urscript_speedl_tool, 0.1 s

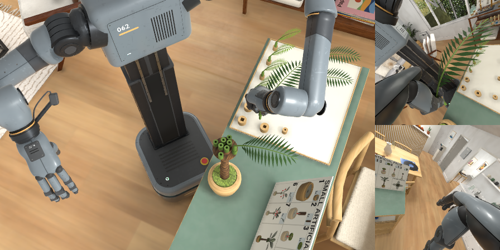R -386 860 309, 0 100 0, 43 0 -90, 96, tips 17 -13 122, 29 106 123, 6 107 125, -18 107 121. L 145 1032 553, 4 100 -5, 58 -7 -82, 2, tips 17 -38 123, 24 -56 125, 6 -57 124, -14 -43 56. Base. Camera 1417, -7 89 44, 100 8 0

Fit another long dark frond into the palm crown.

speedl(in_tool([0.000, 0.000, 0.000, 0.00, 0.00, 0.00]), a=5) # right
rq_move(0) # right
set_thumb([0.000, 0.000, 0.000]) # right
set_index([0.000, 0.000, 0.000]) # right
set_middle([0.000, 0.000, 0.000]) # right
set_ring([0.000, 0.000, 0.000]) # right
speedl(in_tool([-0.226, 0.012, -0.152, 0.13, 0.01, -0.57]), a=5) # left
rq_move(255) # left
set_thumb([0.000, 0.000, 0.000]) # left
set_index([0.000, 0.000, 0.000]) # left
set_middle([0.000, 0.000, 0.000]) # left
set_ring([0.000, 0.000, 0.000]) # left
set_base([0.000, 0.000, 0.00])
